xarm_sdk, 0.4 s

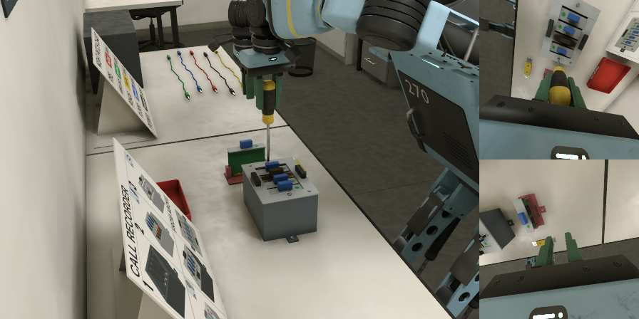R 463 -289 200, 0 0 -100, 1 -100 0, 24. L 478 -65 260, 1 -1 -100, 99 12 1, 29. Base. Camera 794 965 702, -20 -85 -48, -97 25 -4
right.set_servo_cartesian([463.2, -289.0, 200.1, -179.8, 0.2, 0.4])
right.set_gripper_position(188)
left.set_servo_cartesian([478.2, -65.1, 260.4, 179.5, 0.6, 96.9])
left.set_gripper_position(223)
base.move(0.0, 0.0, 0.0)

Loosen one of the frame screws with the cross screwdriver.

right.set_servo_cartesian([463.4, -289.3, 199.7, -179.7, 0.3, 0.3])
left.set_servo_cartesian([478.0, -65.2, 258.4, 179.4, 0.0, 104.4])
left.set_gripper_position(0)
base.move(-0.3, 0.1, 0.0)
